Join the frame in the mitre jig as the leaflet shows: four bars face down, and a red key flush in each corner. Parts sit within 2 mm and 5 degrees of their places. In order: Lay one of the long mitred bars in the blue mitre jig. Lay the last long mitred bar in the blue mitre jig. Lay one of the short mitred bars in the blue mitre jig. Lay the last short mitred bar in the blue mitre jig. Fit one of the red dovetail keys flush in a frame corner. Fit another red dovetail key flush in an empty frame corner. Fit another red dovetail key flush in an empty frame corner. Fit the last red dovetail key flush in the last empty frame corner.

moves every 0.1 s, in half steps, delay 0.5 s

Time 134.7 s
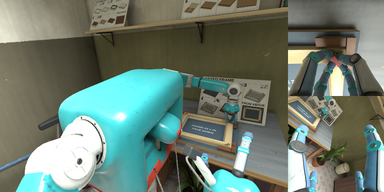C523 R544566303565524573576492435126t500427623i572500623m500572623r428500623e455592235 L626641458499600498597502525003t500509623i516500623m500492623r484500623e564579492

L499494504t500501500i501500500m500499500r499500500
Lt500502500i502500500m500498500r498500500
L500494502t500503500i503500500m500497500r497500500
L500494500t500504500i504500500m500496500r496500500
Lt500510500i508500500m500488500r492500500
Li505500500r496500500
Li501500500m500492500r499500500
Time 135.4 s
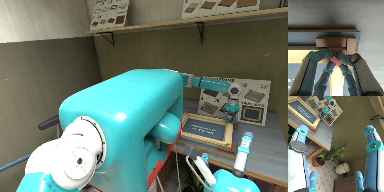C523 R544566303565524573576492435126t500427623i572500623m500572623r428500623e455592235 L626641458499600498597502525006t500510623i517500623m500491624r482500624e564578492

Li498500500r502500500
hold
Lt500495500i496500500m500505500r505500500
L498496500i494500500r506500500
Lt500494500m500506500r506500500
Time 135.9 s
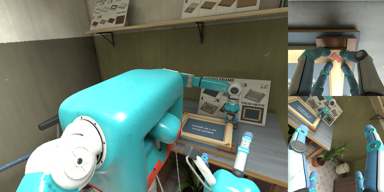C523 R544566303565524573576492435126t500427623i572500623m500572623r428500623e455592235 L626641458499600498597502525026t500520623i524500623m500481623r476500623e564578492

Lt500494500i494500500m500506500r506500500
L500496502t500495500i494500500m500506500r506500500
Lt500494500i494500500m500506500r506500500
Lt500494499i494500499m500506499r506500499
Lt500494499i494500499m500506499r507500499
Lt500495500i494500500m500506500r506500500
